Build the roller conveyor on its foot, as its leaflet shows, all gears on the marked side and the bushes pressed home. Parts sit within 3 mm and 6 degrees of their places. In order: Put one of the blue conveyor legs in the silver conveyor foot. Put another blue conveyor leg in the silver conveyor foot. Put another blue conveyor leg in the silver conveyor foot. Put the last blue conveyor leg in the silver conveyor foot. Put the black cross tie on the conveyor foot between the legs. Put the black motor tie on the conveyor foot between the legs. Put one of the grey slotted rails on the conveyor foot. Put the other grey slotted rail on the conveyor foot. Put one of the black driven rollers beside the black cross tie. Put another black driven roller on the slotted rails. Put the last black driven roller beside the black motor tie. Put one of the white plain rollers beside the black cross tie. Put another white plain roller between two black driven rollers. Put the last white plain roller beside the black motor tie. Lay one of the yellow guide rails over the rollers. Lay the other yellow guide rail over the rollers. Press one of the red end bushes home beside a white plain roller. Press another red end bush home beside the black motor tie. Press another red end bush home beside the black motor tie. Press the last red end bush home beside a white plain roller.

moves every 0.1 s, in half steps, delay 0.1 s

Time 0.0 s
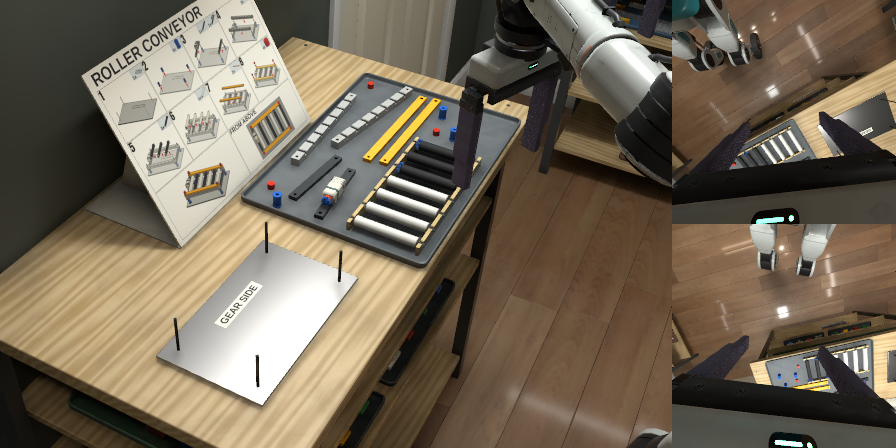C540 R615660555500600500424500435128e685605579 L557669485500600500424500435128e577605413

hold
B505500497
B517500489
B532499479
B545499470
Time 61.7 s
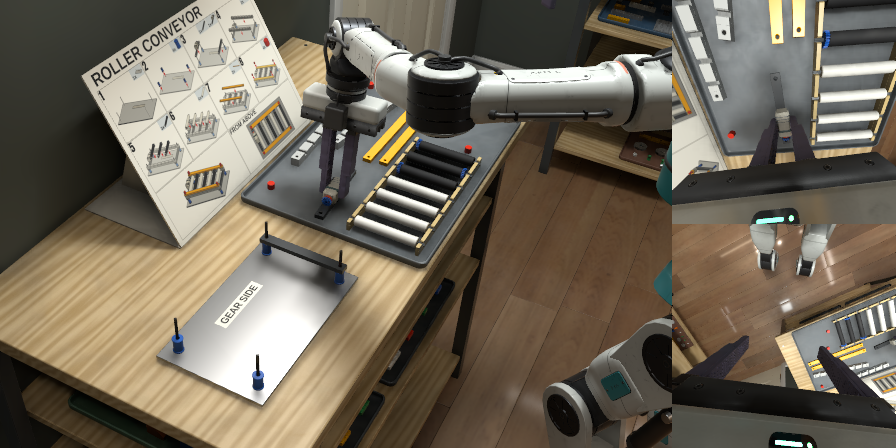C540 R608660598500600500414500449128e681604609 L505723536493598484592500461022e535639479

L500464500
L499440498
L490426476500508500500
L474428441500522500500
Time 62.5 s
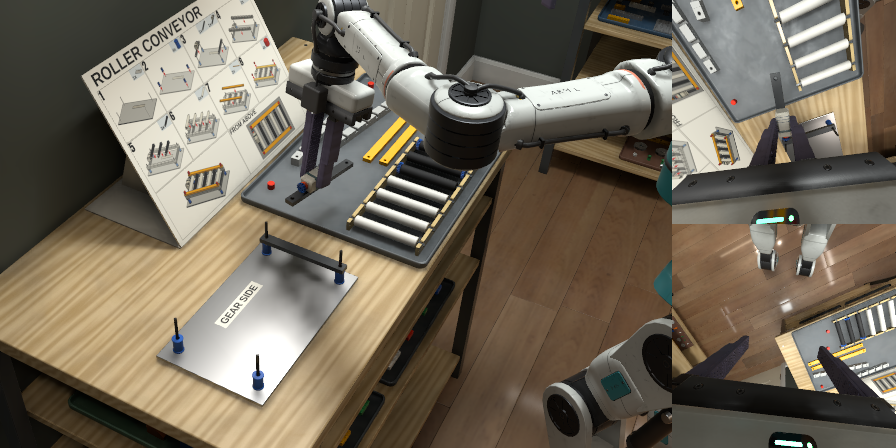C540 R608660598500600500414500449128e681604609 L495703515488599488571501429022e539637460

L447498385498582501500
L447500385498582501500e547520432
L447502387498582501500e542522444
L448502391500580500500e533516459
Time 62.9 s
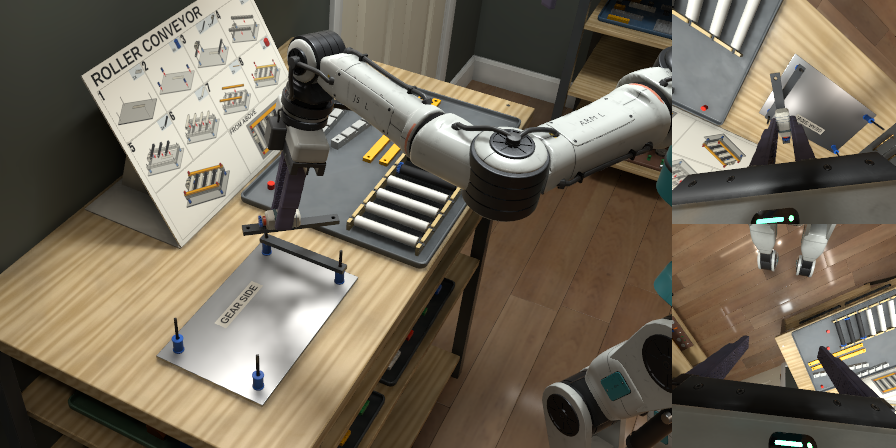C540 R608660598500600500414500449128e681604609 L482703487483599499508501400022e551642439

L450500390498576501500e525508473
L450500388499572503500e511508488
L450500388499556503500
L452500394499530503500
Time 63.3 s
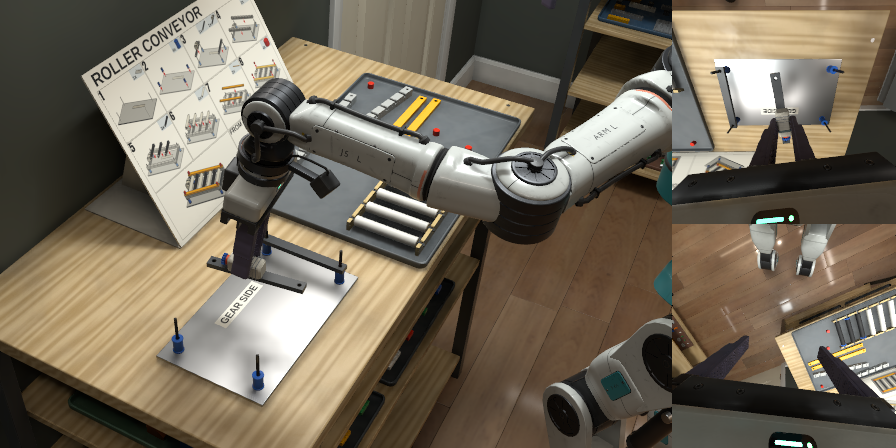C540 R608660598500600500414500449128e681604609 L473703465485598508462502408022e554643436

L459500410496512501500
L473500437
L483500468
L492498488
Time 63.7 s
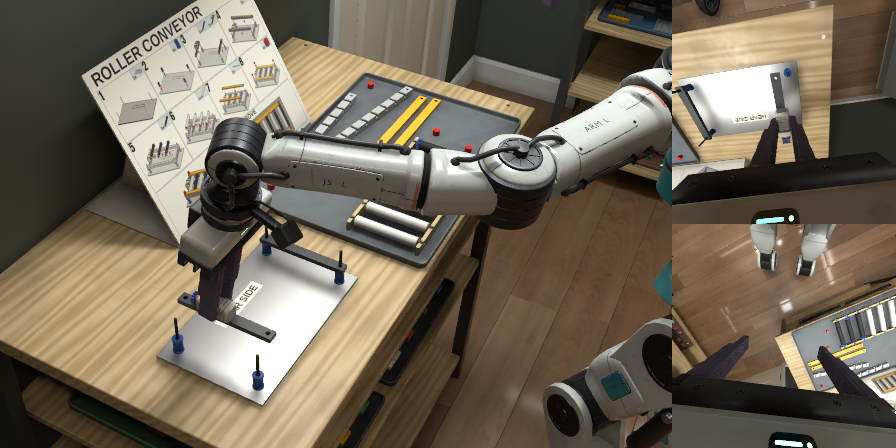C540 R608660598500600500414500449128e681604609 L465703448485599509454501411022e551642440

hold
hold
hold
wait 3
L495506491
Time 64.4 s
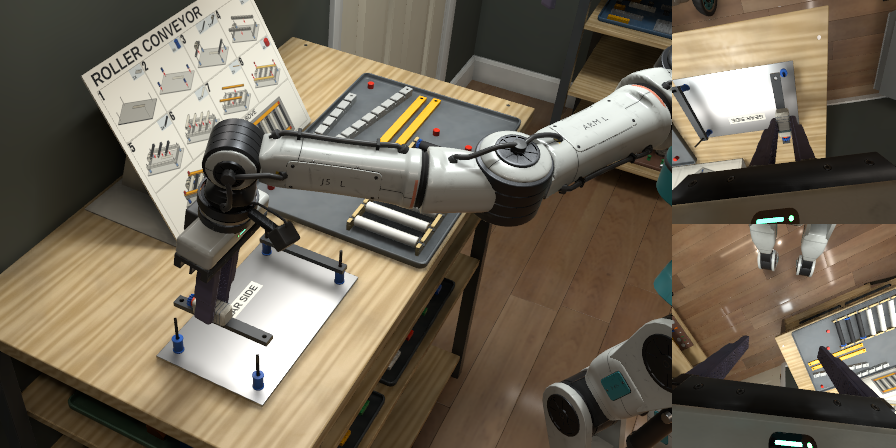C540 R608660598500600500414500449128e681604609 L465703447485599508453500412022e550641441

L488510483
L489510485
L492510490
L498514494
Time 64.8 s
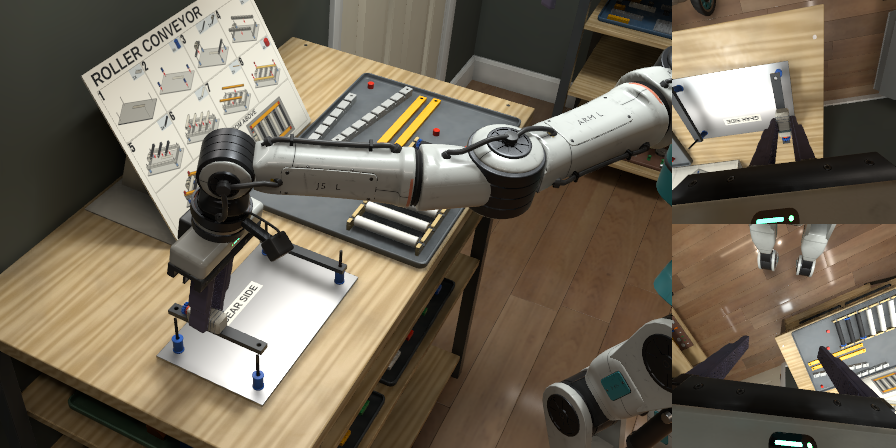C540 R608660598500600500414500449128e681604609 L463705445485599508453500412022e548641444

L499516498
L500520500
L500526500
L500530500
